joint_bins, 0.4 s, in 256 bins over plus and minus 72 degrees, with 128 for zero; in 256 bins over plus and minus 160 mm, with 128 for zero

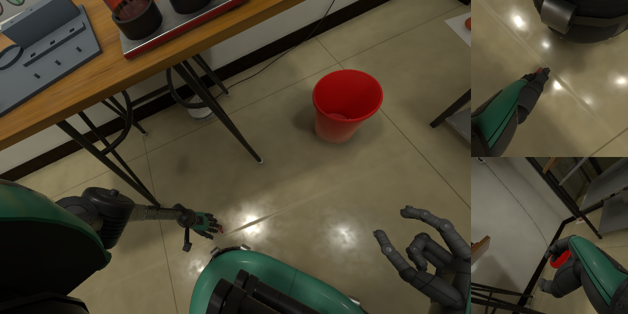R joints 7 70 -59 137 87 58 21, 375 -102 575, 53 84 -13, 84 -54 0, 42, tips 14 19 124, 24 75 125, 6 75 125, -10 40 66, -21 39 60. L joints 41 37 -94 38 82 -14 -43, 179 418 84, -44 50 -74, -40 63 67, 28, tips 55 -104 74, 26 -141 101, 4 -154 101, -18 -145 97, -40 -123 86. Torso joints 6. Base. Head 27 39. Camera 284 38 961, 27 35 -89, 39 -89 -23

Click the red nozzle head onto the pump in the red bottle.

128 128 128 128 128 128 128 111 128 128 128 128 128 128 128 128 128 128 128 128 128 128 128 127 126 131 124 134 128 120 74 128 128 128 128 128 128 128 128 128 128 128 128 128 128 128 128 128 128 128 128 128
